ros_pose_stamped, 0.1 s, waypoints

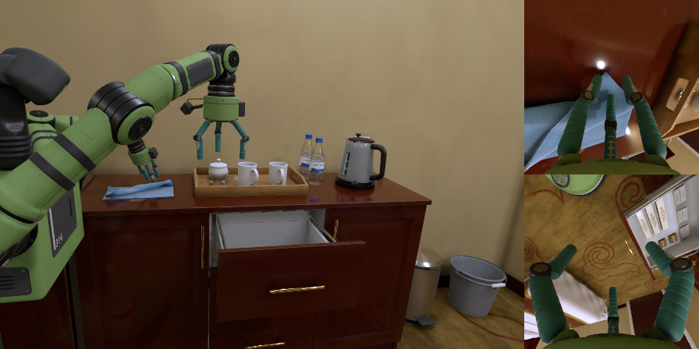R 468 60 482, 0 0 -100, 0 100 0, 102. L 253 648 261, 32 30 -90, 66 61 44, 35. Camera 384 -742 659, 23 94 -26, 97 -22 5
right_pose: {position: {x: 0.4683, y: 0.0597, z: 0.4817}, orientation: {x: -0.001, y: 1.000, z: 0.000, w: 0.000}}
right_gripper: {position: 0.1019}
left_pose: {position: {x: 0.2527, y: 0.6483, z: 0.2610}, orientation: {x: 0.390, y: 0.893, z: 0.208, w: 0.091}}
left_gripper: {position: 0.0352}

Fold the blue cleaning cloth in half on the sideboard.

right_pose: {position: {x: 0.4684, y: 0.0593, z: 0.4817}, orientation: {x: 0.000, y: 1.000, z: 0.000, w: 0.000}}
left_pose: {position: {x: 0.2519, y: 0.6466, z: 0.2427}, orientation: {x: 0.388, y: 0.894, z: 0.208, w: 0.086}}
left_gripper: {position: 0.0263}
